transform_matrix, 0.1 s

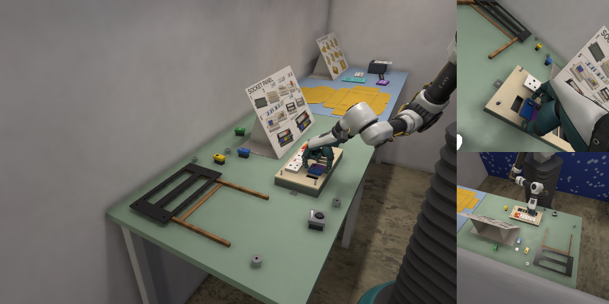R 308 -399 60, 0 0 -100, 52 -85 0, 34, tips 15 13 124, 15 80 125, 6 43 74, -10 40 66, -22 39 59. Base. Camera 912 252 599, -35 -80 -48, -91 42 -4
matrix: 0.854 0.521 0.002 0.308 0.521 -0.854 0.002 -0.399 0.003 -0.001 -1.000 0.060; gripper: 0.034; thumb: 0.015 0.013 0.124; index: 0.015 0.080 0.125; middle: 0.006 0.043 0.074; ring: -0.010 0.040 0.066; little: -0.022 0.039 0.059
base: 0.000 0.000 0.000

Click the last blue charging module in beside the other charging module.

matrix: 0.854 0.521 0.002 0.307 0.521 -0.854 0.002 -0.399 0.002 -0.001 -1.000 0.070; thumb: 0.016 0.013 0.124; index: 0.016 0.081 0.125; middle: 0.006 0.044 0.073; ring: -0.010 0.040 0.065
